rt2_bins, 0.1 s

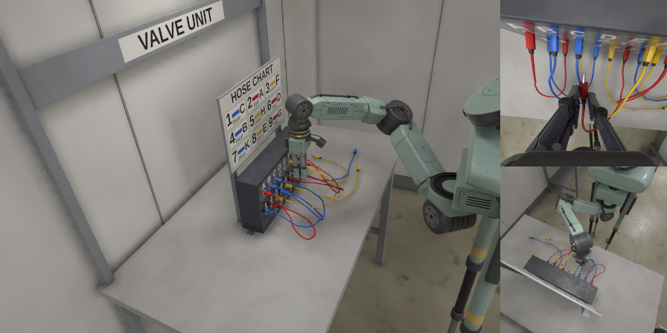R 692 16 205, 0 1 -100, 9 -100 -1, 13. Base. Camera 267 990 934, 46 -70 -54, -87 -48 -11

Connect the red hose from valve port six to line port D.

0 136 123 122 128 129 126 254 128 128 128
